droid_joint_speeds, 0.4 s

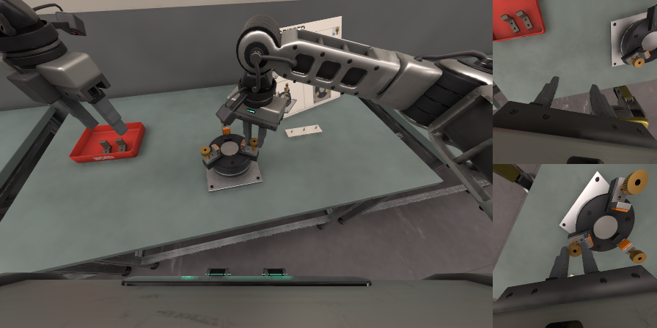R joints 82 18 -80 101 -97 99 107, 403 -20 999, 1 -1 -100, 44 90 0, 24. L joints 90 67 -69 120 -79 108 -139, 359 277 1090, 0 0 -100, -24 -97 0, 60. Torso joints 446. Base. Head 0 55. Camera 112 0 1308, 57 0 -82, 0 -100 0

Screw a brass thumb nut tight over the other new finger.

[-0.05, -0.02, 0.05, -0.02, -0.03, 0.05, 1.48, 0.84, 0.00, 0.00, 0.00, 0.00, 0.00, 0.00, 0.00, 0.46, 0.000, 0.000, 0.000, 0.000, 0.00, 0.00]
